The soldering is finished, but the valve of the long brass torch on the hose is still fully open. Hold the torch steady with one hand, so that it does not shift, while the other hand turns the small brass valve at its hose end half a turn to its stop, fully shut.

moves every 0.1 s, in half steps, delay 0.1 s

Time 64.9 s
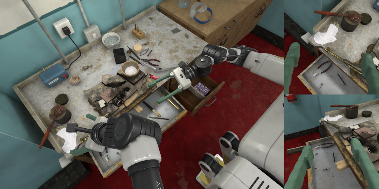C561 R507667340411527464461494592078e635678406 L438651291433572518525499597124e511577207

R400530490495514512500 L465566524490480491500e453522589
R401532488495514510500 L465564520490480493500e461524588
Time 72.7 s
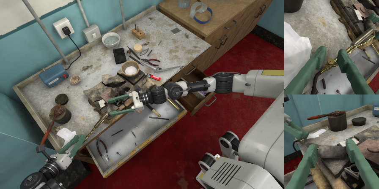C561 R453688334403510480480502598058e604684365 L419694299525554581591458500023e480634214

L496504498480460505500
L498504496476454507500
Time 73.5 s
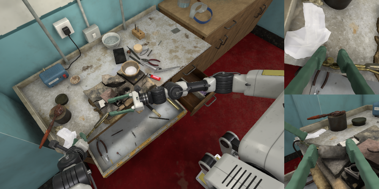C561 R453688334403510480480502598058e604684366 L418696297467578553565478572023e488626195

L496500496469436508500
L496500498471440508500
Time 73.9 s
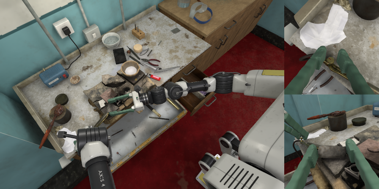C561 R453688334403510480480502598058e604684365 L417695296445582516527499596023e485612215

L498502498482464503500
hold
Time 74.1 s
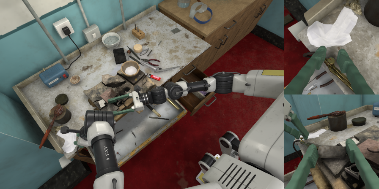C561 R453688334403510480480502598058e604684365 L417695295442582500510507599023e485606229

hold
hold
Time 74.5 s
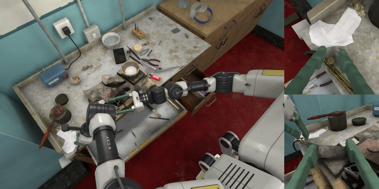C561 R453688334403510480480502598058e604684366 L417695296442582496506509599023e485605236

hold
hold
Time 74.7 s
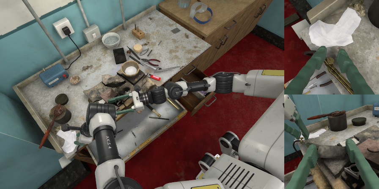C561 R453688334403511480480502598058e604684366 L417695296442582496506509599018e485605236

hold
hold
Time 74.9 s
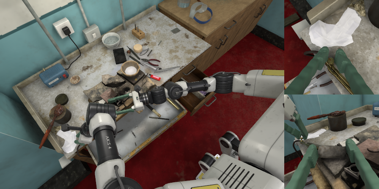C561 R453688334403511480480502598058e604684366 L417695296442582496506509599013e485605236

L502502500500500500494
L500502500502506500500
L500502502508518496500
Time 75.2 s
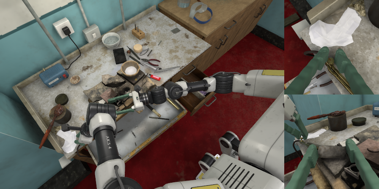C561 R453688334403511480480502598058e604684366 L417695296442582496507509599013e485605236

L500500502514528495500
L500500502516532497500
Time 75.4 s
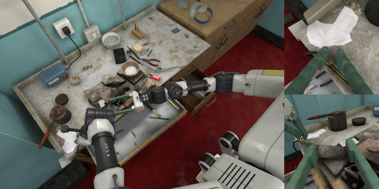C561 R453688334403510480480502598058e604684365 L417695296444582504515505599013e485606231

L502500504516534497500
L502502504514534495500e503542416
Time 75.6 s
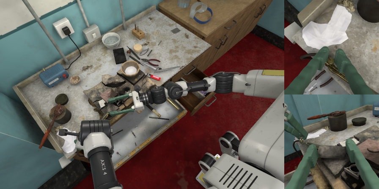C561 R453688334403510480480502598058e604684366 L417695296446582516527499596013e485609221

L502502504514532495500
L502500504516532497500
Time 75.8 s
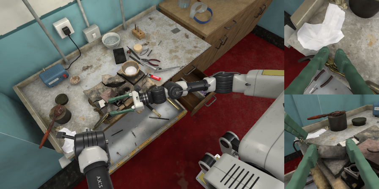C561 R453688334403511480480502598058e604684366 L417695297450582527540493592013e486613212

L502500504516532497500
L502500502514532497500
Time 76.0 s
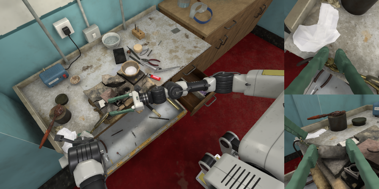C561 R453688334403510480480502598058e604684366 L417695297455581538550487585013e486617205

L502500502514532497500
L502500502516532495500
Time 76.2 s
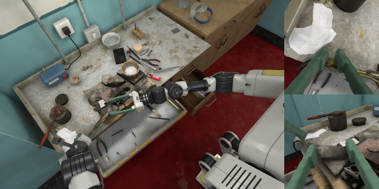C561 R453688334403510480480502598058e604684366 L417695297462579548560482578013e487622200

L502500502516532495500
L502500502514532497500
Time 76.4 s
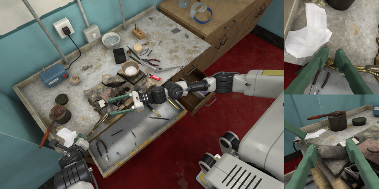C561 R453688334403511480480502598058e604684366 L418695298473576559571475565013e488626195

L502500502514530497500
L502500502514530497500
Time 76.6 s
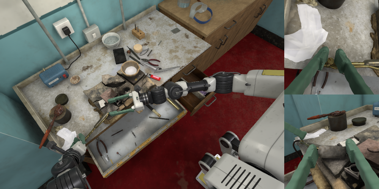C561 R453688334403511480480502598058e604684365 L418695298481573566578470555013e488627195

L502500502514532497500
L502500502514532497500
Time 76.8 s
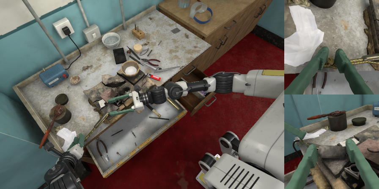C561 R453688334403511480480502598058e604684365 L418695298489570571583467546013e488628195

L502500502514530497500
L502500502514530497500
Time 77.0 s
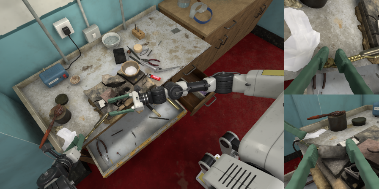C561 R453688334403511480480502598058e604684365 L418695298499566575587463533013e486628198

L502500502514532497500
L502500500514532497500
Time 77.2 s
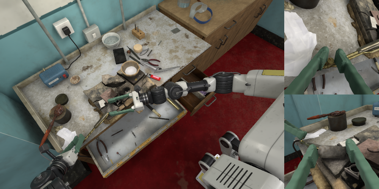C561 R453688334403511480480502598058e604684365 L419695298509561578590460520013e485628202

L502498500516530499500
L502498500516530499500
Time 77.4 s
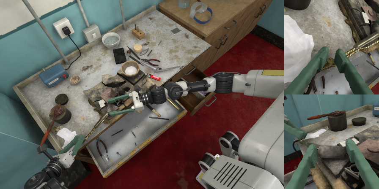C561 R453688334403511480480502598058e604684365 L419694298520557580591458507013e482630208

L502500500512526497500
L502502500
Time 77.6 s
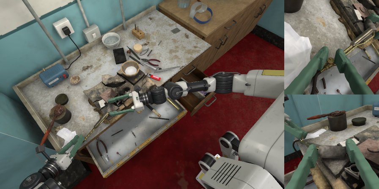C561 R453688334403511480480501598058e604684365 L419694298530552580590458494013e480634214

hold
hold
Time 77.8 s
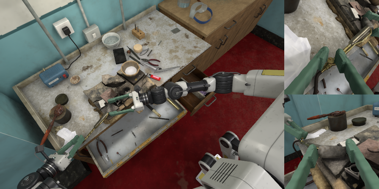C561 R453688334403510480480502598058e604684365 L419694298532551580590457491013e479637218

R500502500
hold
hold
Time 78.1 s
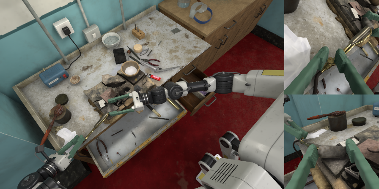C561 R453688334403510480480502598058e604684365 L419694298532551580590457491013e479637218

hold
R500500500500500500515 L500500502500500500523
R500500500500500500513
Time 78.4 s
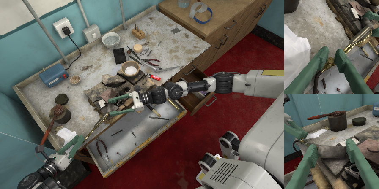C561 R453688334403510480480502598058e604684365 L419694298532551580590457491013e479637218

hold
hold
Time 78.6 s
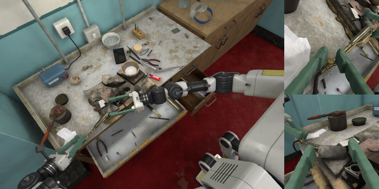C561 R453688334403510480480502598070e604684365 L419694298532551580590457491022e479637218

R500500500
hold
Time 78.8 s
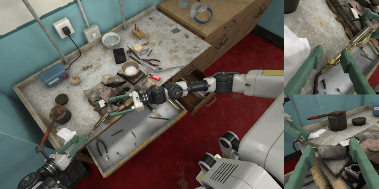C561 R453688334403510480480502598071e604684365 L419694298532551580590457491036e479637218

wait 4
L500500498
R508496502 L494488496
R520492505 L488474491500498500500
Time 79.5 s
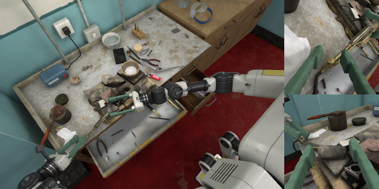C561 R454688334403510480480502598071e604684365 L419694298532551580590457491036e479637218

R528490508 L487466489496490502500
R530486506 L487464487490480503500
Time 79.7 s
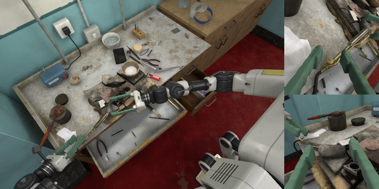C561 R456687335403510480480502598071e606685368 L418691297531551580590457492036e479636218

R536482506 L489462485488474503500e519448453
R546474509 L489462481486470503500e521456449
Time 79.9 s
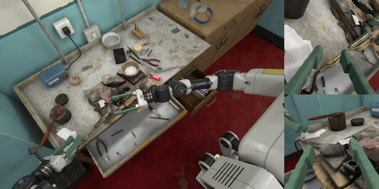C561 R460685335403510480480502598071e608687371 L416687296523554581591458502036e481631214

R553466511 L491462479484470503500
R557458511 L491458477484470503500
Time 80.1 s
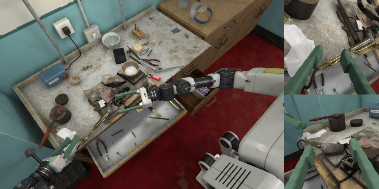C561 R465682336403510480480502598071e611689375 L415683294513559580590460515036e483626208

R557454511 L493456476484468505500
R551456511 L495458476484468505500
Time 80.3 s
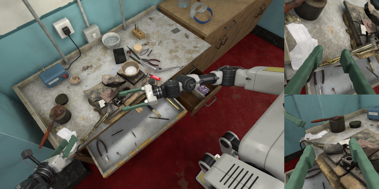C561 R472677338402510480480502598071e615690380 L414678291503563577588462528036e486623202

R542462508 L497458476484468503500
R532468506 L497460476484468503500
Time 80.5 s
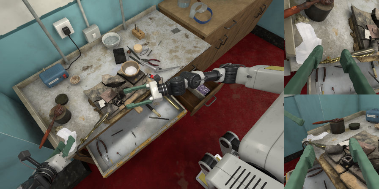C561 R477673339403510480480502598071e619690384 L414673288492568573585466541036e489621196

R524476505 L499464478486474503500
R512488503 L501480488492486502500
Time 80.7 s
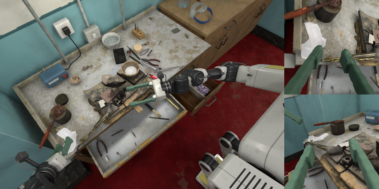C561 R480669339403510480480502598071e621690387 L414669286483571568580470552036e491619193

hold
R498502500 L498502500
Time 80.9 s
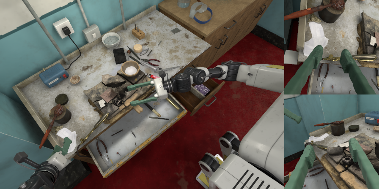C561 R482668340403510480480502598071e621689388 L414667284480573566577471556036e492618191

hold
hold
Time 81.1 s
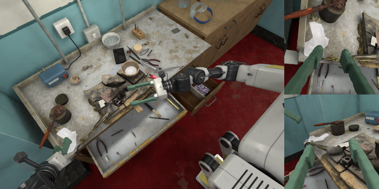C561 R481669340403510480480502598071e621689388 L414667284480573565578471556036e492618192

hold
hold
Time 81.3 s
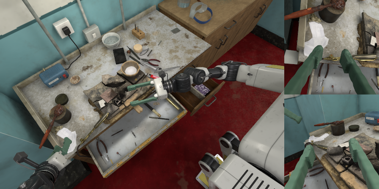C561 R481668340403510480480502598071e621689388 L414667284480573566578471556036e492618192

hold
hold
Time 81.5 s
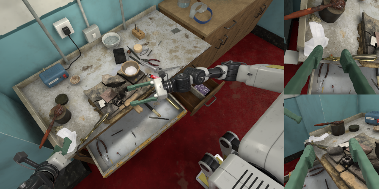C561 R481669340403510480480502598071e621689388 L414667284480573566578471556036e492618192

hold
hold
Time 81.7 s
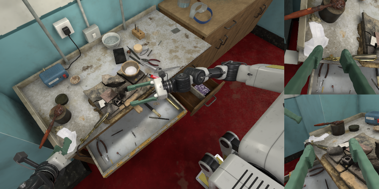C561 R481669340403510480480502598071e621689388 L414667284480573566578471556036e492618192

hold
hold
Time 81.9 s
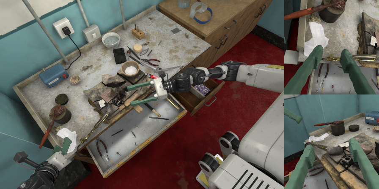C561 R481669340403510480480502598071e621689388 L414667284480573566578471556036e492618192

done
